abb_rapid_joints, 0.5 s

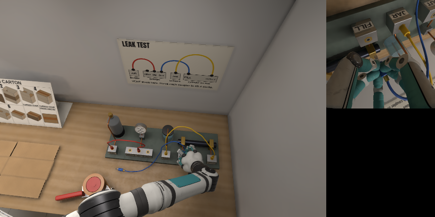R joints 46 71 59 52 61 -119, 665 -376 144, 52 46 -72, 54 48 69, 14, tips 0 -13 142, 9 -4 140, 13 9 143, -13 9 143, -9 -3 140. Torso joints 788. Base. Camera 337 -389 1069, 49 19 -85, 37 -93 0
MoveAbsJ [46.0,70.5,59.3,52.3,61.0,-118.5], vmax, fine, tool0;
g_MoveTo 14.2;
Set_thumb [0.0,-13.2,141.7];
Set_index [9.4,-3.5,139.9];
Set_middle [13.1,9.3,142.7];
Set_ring [-13.0,9.3,142.6];
Set_little [-9.2,-3.2,139.6];
Set_torso [787.7];
Set_base [0.0,0.0,0.0];

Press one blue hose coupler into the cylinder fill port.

MoveAbsJ [46.0,70.5,59.4,52.8,61.1,-118.9], vmax, fine, tool0;
g_MoveTo 0.5;
Set_thumb [0.0,-11.2,140.9];
Set_index [6.0,-1.5,138.4];
Set_middle [3.5,5.0,138.1];
Set_ring [-3.4,4.9,137.9];
Set_little [-6.8,-2.6,138.9];
Set_base [0.0,-0.2,0.0];
